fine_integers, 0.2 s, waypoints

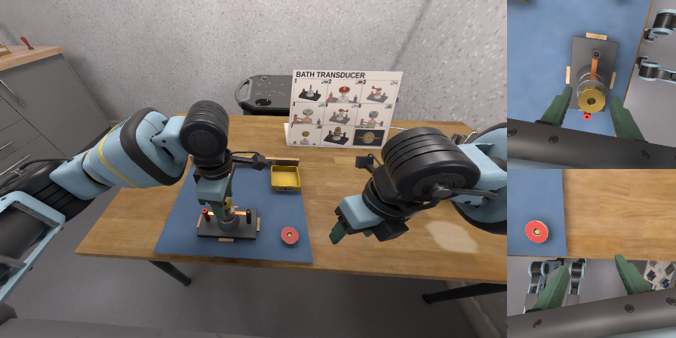R 381 -195 121, 0 0 -100, 26 -97 0, 67. L 440 89 119, -2 -1 -100, -100 10 2, 56. Base. Camera 220 5 477, 69 4 -72, 6 -100 0
38078,-19494,12115,-31126,-4102,23,6748,44044,8884,11898,20966,-23093,-21,5561,0,0,0

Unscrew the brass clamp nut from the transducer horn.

38078,-19494,12114,-31125,-4103,24,6748,44053,8875,11901,17137,-26035,-22,5561,-16,-7,0
